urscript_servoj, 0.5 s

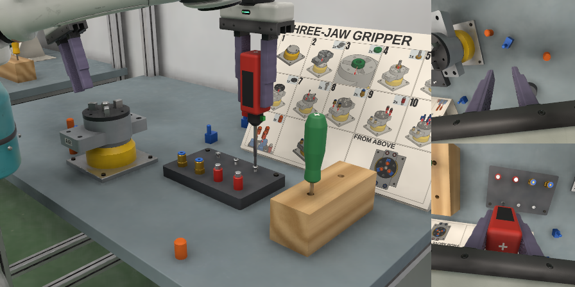R joints 100 29 -92 80 98 -94 36, 531 -159 169, 0 0 -100, -25 97 0, 42. L joints 79 88 -76 131 103 -76 56, 336 277 128, 9 -33 -94, -24 91 -34, 36. Torso joints 381. Base. Camera 53 -853 414, 46 81 -37, 86 -50 -3
servoj([1.7431, 0.5132, -1.6099, 1.3902, 1.7114, -1.6469, 0.6266]) # right
rq_move(172) # right
servoj([1.3860, 1.5422, -1.3257, 2.2837, 1.8002, -1.3248, 0.9759]) # left
rq_move(183) # left
set_torso([0.381])
set_base([0.000, 0.000, 0.0000])

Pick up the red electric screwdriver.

servoj([1.7406, 0.5137, -1.6100, 1.3907, 1.7092, -1.6447, 0.6265]) # right
rq_move(192) # right
set_base([0.000, 0.000, 0.0001])
